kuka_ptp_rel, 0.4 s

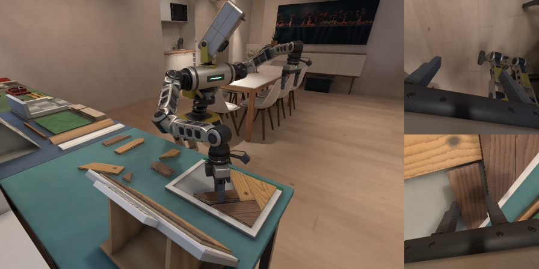R joints 64 37 -50 59 -124 93 -50, 583 -353 40, 11 -5 -99, 88 -45 12, 49. L joints 21 108 -2 118 115 -99 26, 297 396 251, 0 0 -100, 0 -100 0, 110. Torso joints 380. Base. Camera 1003 -712 531, -74 51 -44, 57 82 -1

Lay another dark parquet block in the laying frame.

R: PTP_REL {A1 0.84, A2 -1.33, A3 -0.41, A4 -2.72, A5 -0.35, A6 -0.81, A7 -0.98}
R: GRIP(43.8)
